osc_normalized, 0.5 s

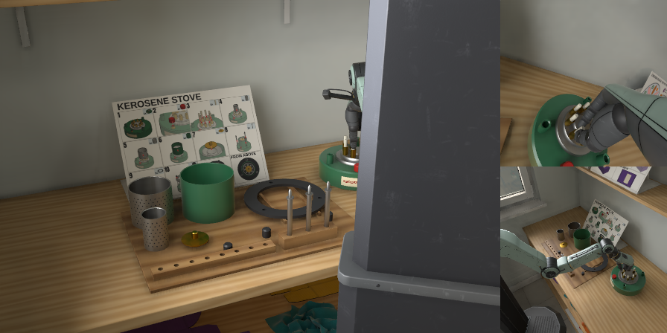R 743 167 128, 0 0 -100, 100 4 0, 0, tips 19 43 148, 22 67 150, 8 54 76, -14 52 67. Base. Camera -787 89 721, 88 23 -41, 24 -97 -2

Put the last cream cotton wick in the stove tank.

[-0.004, 0.001, -0.023, 0.000, 0.000, 0.000, 1.00, 0.000, -0.045, 0.016, -0.004, 0.055, 0.021, 0.000, 0.000, 0.000, 0.000, 0.000, 0.000, 0.000, 0.000, 0.000]
